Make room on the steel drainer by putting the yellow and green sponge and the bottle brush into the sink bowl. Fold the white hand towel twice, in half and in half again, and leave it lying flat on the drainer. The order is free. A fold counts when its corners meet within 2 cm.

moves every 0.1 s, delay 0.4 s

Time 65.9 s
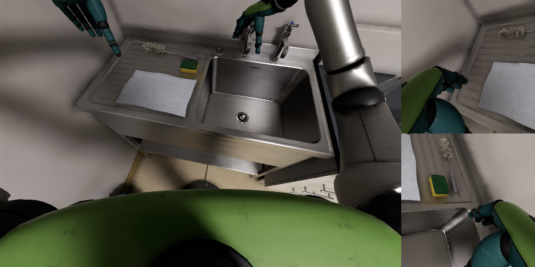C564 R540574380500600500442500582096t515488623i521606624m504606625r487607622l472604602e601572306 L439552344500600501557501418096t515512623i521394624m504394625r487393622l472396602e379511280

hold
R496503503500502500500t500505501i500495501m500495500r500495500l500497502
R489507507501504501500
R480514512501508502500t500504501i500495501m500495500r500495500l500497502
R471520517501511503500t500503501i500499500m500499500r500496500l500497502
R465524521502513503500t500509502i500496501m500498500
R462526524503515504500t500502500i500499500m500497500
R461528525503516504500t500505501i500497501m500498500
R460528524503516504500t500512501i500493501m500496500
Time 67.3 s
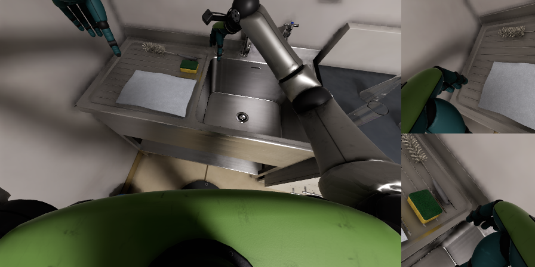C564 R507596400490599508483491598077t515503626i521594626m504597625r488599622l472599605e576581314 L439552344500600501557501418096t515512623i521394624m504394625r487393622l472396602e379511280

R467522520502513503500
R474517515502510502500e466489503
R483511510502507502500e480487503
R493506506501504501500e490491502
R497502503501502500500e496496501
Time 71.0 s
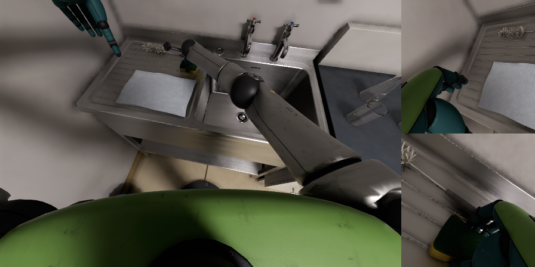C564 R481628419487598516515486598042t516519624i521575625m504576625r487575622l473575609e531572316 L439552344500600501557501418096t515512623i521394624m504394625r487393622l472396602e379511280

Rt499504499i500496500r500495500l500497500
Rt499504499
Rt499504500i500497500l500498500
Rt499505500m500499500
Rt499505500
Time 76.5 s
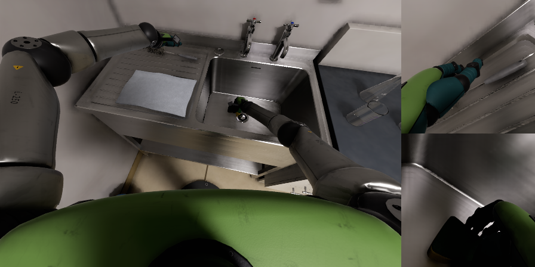C564 R559697398486598516515486598046t516512625i521573626m504572625r487568622l472568609e578604299 L459613422503597523486523404019t569412586i531382616m506375623r481382618l457400602e413549316

hold
Rt499507500i500498500m500499500l500501500
Rt499501500i500504500m500506500r500506500l500506501
Rt499494500i500513500m500515500r501514501l499519500
Rt499490500i500517500m500518500r501520500l500521499
Rt499491500i500514499m500514500r501516499l501515498
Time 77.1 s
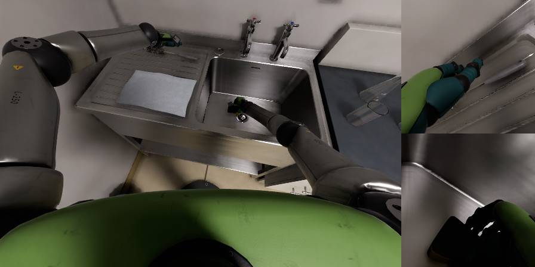C564 R559697398487598516515486598046t516512625i521574626m504572625r487568622l472568609e577604299 L459613422503597523486523404019t569412586i531382616m506375623r481382618l457400602e413549316

Ri500507499m500507500r500512498
Rt500498500r500505499l501504499
Ri500499500
Rt500501500i500499500
hold
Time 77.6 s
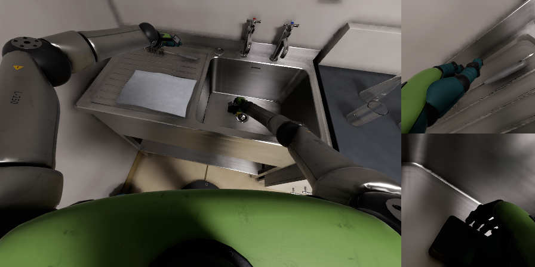C564 R559697398487598516515486598077t515500625i521593625m504592626r488593622l473591608e577604299 L459613422503597523486523404019t569412586i531382616m506375623r481382618l457400602e412549316

hold
R500495500 L502505504
R500489500 L503512510
R501484500 L505520516501500500500
R500478500 L505525520502500500500
R500471500e528487497 L506527522503500500500
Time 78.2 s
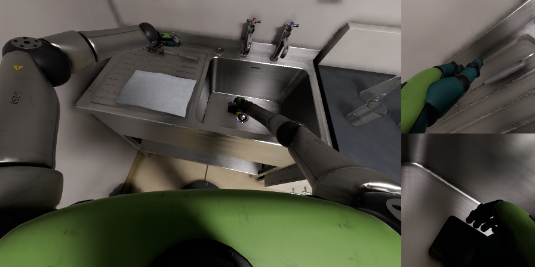C564 R559697398487598516515486598076t515501625i521592625m504593626r488593621l473594607e578604299 L459613422503597523486523404019t569412586i531382616m506375623r481382618l457400602e414550316

R500466500 L506526520503500500500
R500463500 L504524512504500500500
R499463500 L501522504506500500500
R499463500 L499517502506499499500
R500463500e519481500 L500513501
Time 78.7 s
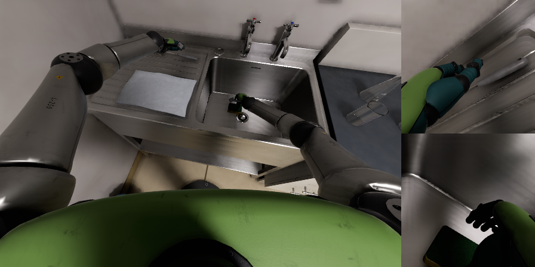C564 R559685399487598516515486598076t515501625i521592625m504593626r488593621l473594607e592599297 L462625432504597525486525404019t569412586i531382616m506375623r481382618l457400602e432564319

R501463500e517480501 L501506500502500500500
R500462500499501500500 L500502499
R499462500 L499498495498500500500
R499462501 L500496489494500501500e484484502
R500462500499501501500 L500494484492500501500
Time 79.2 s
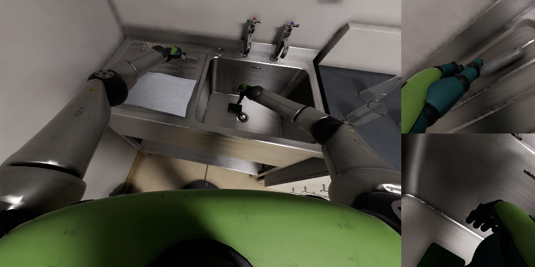C564 R559664398487598516515486598076t515501625i521592625m504593626r488593621l473594607e603590296 L463634434505595532487532406019t569412586i531382616m506375623r481382618l457400602e436571318

R500462500 L500494481492500501500
R500463501499501500500e508482503 L500496476495500501500
R500463501499501500500 L500498471497500500500
R499462500499501500500 L500500469
R498462500499501500500 L501500469
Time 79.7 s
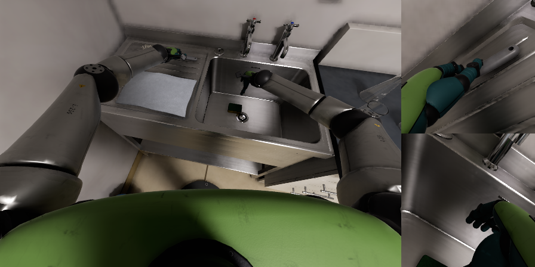C564 R559643398487598515517487598076t515501625i521592625m504593626r488593621l473594607e609581296 L463633428503597524486525404019t569412586i531382616m506375623r481382618l457400602e427563318

R495463501499501500500 L501500469
R489466501499501501500 L501500471e477494491
R479471502499501501500 L501501477e484495493
R472478503499501500500 L501500484
R466487504499501500500e480494518 L499495494
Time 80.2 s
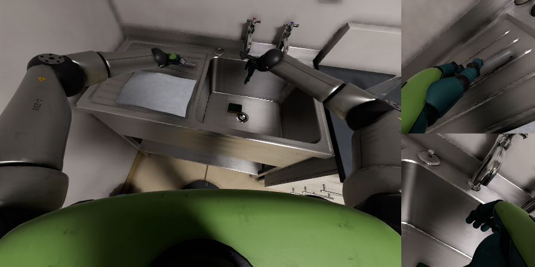C564 R558620398487598514519488597076t515501625i521592625m504593626r488593621l473594607e612573298 L463632411503598521486521403019t569412586i531382616m506375623r481382618l457400602e409557314

R463493504499501500500e477496518 L500488502
R463497504499501500500e475499517 L500481506
R462499504499501500500e473500516 L499477507
R462499503 L491472502
R463498503500501500500 L483469495
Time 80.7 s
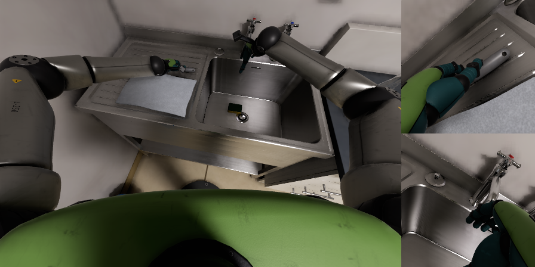C564 R543609400486598513521490597076t515501625i521592625m504593626r488593621l473594607e603569306 L463630404503598521486521403019t569412586i531382616m506375623r481382618l457400602e404555312

R462498503 L475466491
R463498503499501500500 L471467489499501500500e474476483
R463498504 L464472487e472478479
R463498504500501500500 L460479485498501500500e471484476
R462499504500501500500 L457483484498502500500e471488474
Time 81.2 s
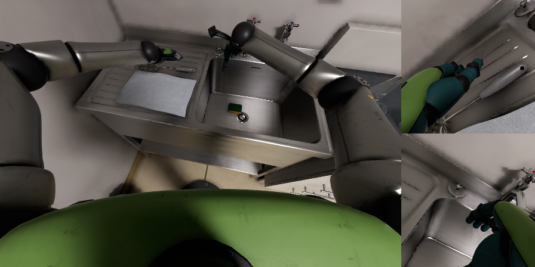C564 R524608401486598512523491597076t515501625i521592625m504593626r488593621l473594607e588570314 L458616404503598521486521403019t569412586i531382616m506375623r481382618l457400602e397545308

R463500504 L457485484498502501500
R467502505500501500500 L457485484498502501500
R471505507 L457485485498502500500
R475507509e470496503 L457485485498501500500
R477509509500500500500 L459485485498501500500
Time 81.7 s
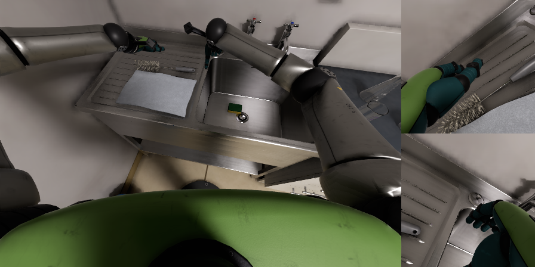C564 R503608403487598511524493597076t515501625i521592625m504593626r488593621l473594607e569569319 L437603396503598519483519403019t569412586i531382616m506375623r481382618l457400602e381537295

R481509508 L464487486498502500500e484497477
R484508507 L470490489
R489505506 L480493493499501500500
R493503504 L487495495
R497502502
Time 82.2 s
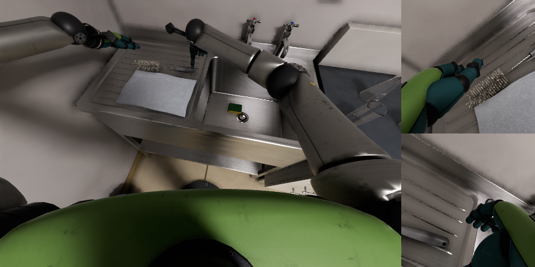C564 R487612408487599511525493597076t515501625i521592625m504593626r488593621l473594607e552568321 L412594387503599515480515403019t569412586i531382616m506375623r481382618l457400602e370535280

L498499500
R500500500 L500500500
hold
R499500500t500501500i500497500m500498500r500497500l500492502
R498503501500498500500t500507500i500491500m500492500r500491500l500490502
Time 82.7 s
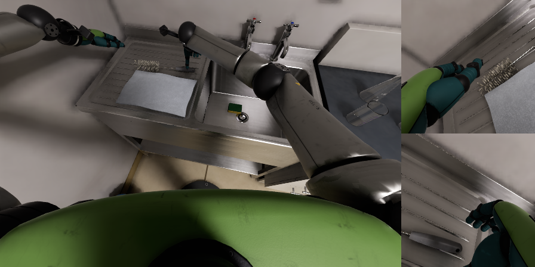C564 R484613410487599511525493597076t515501625i521592625m504593626r488593621l473594607e547568321 L405591384503599514479515403019t569412586i531382616m506375623r481382618l457400602e367535276

R495506503500496499500t500510500i500488500m500488500r500488500l500491501e496497500
R491510504501493498500t500510500i500495500m500489500r500494500l500494500e491495500
R487513505502490497500t500508500i500495500m500495500r500495500e487498499
R486518506501489497500t500502500m500498500
R486521507501490497500t500498500i500499500
R490522505501493498500t500503499i500498500m500498499
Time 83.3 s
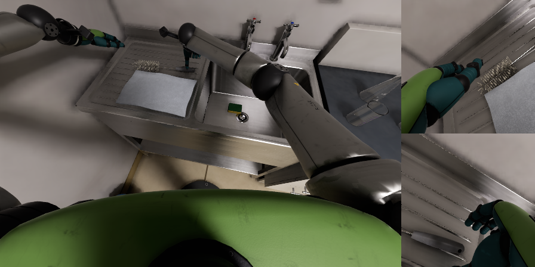C564 R481616411488599511519492598056t515510625i521582625m504581626r488583622l473583609e545567320 L405591384503599514479514403019t569412586i531382616m506375623r481382618l457400602e367535276

R495520503501496500500t500502500i500499500m500499500
R499516503501499500500t500504500i500497500m500498500
R499511502t500500501i500501500m500501500
Rt500499500i500501500m500501500
R500502500t500499500m500501500
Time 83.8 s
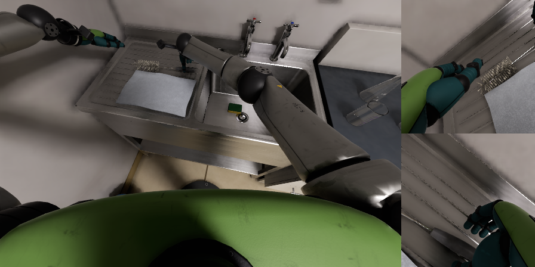C564 R476626414490599510504490599050t515514624i521579625m504579625r488580622l473581609e534570318 L405592384503599514479514403019t569412586i531382616m506375623r481382618l457400602e367535276

hold
hold
Rt500503500i500497500m500497500r500497500l500496500
Rt500505500i500495500m500495500r500495500l500494500
Ri500495500m500495500l500494500
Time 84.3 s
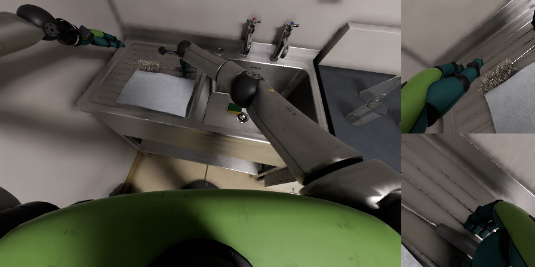C564 R475630414490599511503489599049t515515625i521579625m504579625r488580622l473581609e531571317 L405591384503599514479515403019t569412586i531382616m506375623r481382618l457400602e367535276

Rt500505500i500495500m500495500r500495500l500494500
Rt500505500i500495500m500495500r500495500l500494500
Rt500505500i500495500m500495500r500495500l500495500
Rt500505500i500495500m500495500r500495500l500495500
Rt500506500i500495500m500495500r500495500l500495500
Rt500506500i500495500m500495500r500495500l500495500
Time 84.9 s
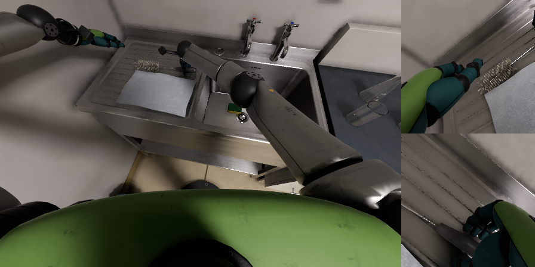C564 R475630414490599511503489599038t515520625i521572625m504573625r488574622l473573609e531571317 L405591384503599514479514403019t569412586i531382616m506375623r481382618l457400602e367535276

Rt500506500i500495500m500495500r500495500l500496500
Rt500506500i500495500m500495500r500495500l500496500
Rt500506500i500495500m500495500r500495500l500496500
Rt500501499i500494500m500494500r499500500l500496500
Rt501509497i500497499m500498499r500499499l500496500
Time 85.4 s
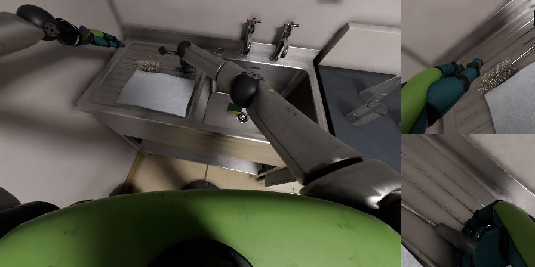C564 R475630414490599511503489599021t515528625i521564625m504565625r488566622l473565609e531571317 L405592384503599514479514403019t569412586i531382616m506375623r481382618l457400602e367535276

Rt502523491i499491496m500496497r500497499
Rt504535485i499486493m501494496
Rt504535484i499482493m501491496r500496499l500499500
Ri499481492r500496499l500498500
Rt502531486i499480492m500490496
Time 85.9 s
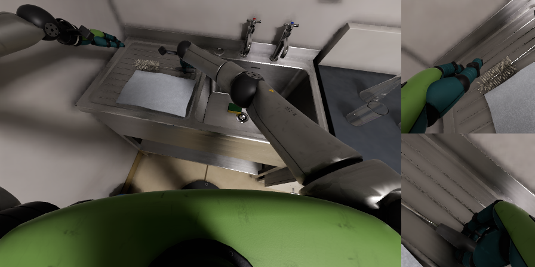C564 R475630414490599511503489599014t515531625i521560626m504560626r488562621l473559609e531571317 L405592384503599514479514403019t569412586i531382616m506375623r481382618l457400602e367535276

Rr501496499l501498500
Rr501496499
hold
Lt504509507i498502502m500501501
Lt503538524i495506505m499506502r501502500l501500500
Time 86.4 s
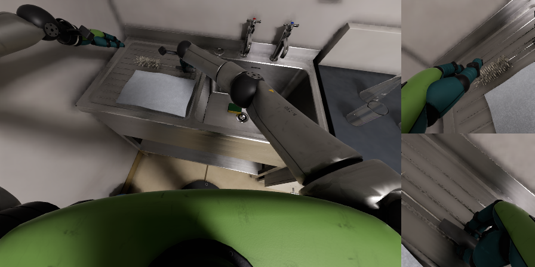C564 R475630414490599511503489599011t517535624i520561625m504560625r487560621l472557609e531571317 L405592384503599514479514403019t569412586i531382616m506375623r481382618l457400602e367535276

Lt481569536i492511507m499512502r504506502l505498501
Rt500531485m501491496l501500500 Lt450583529i493511506m499515501r506509503l509497501
Lt447562513i495507503m499512500r505509503l512497500
Lt467535500l510499500
Lt489514497l506499500
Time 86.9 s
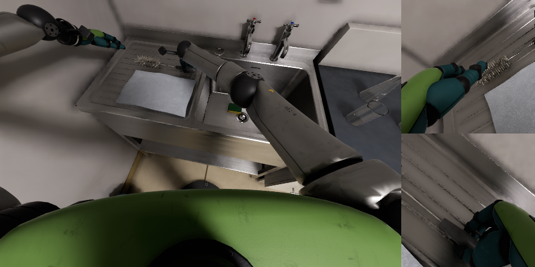C564 R475630414490599511503489599011t517535624i520561625m504560625r488559621l473556609e531571317 L405592384503599514479515403049t570448611i526387621m505382625r482384619l459399602e367535276

Lt494505498
R500498500 Lt495497500i500507501m500503500r500503500l501501501
R501491497 L500502498499500500500t496490501i500513501m500509500r500508500l500505502
R503483494t499531486r500496499 L499503496t499485501i500515501m500512500r500511500l500509504
R508474490 L499505493499500501500t499486500i500513500m500512500r500511500l500506503
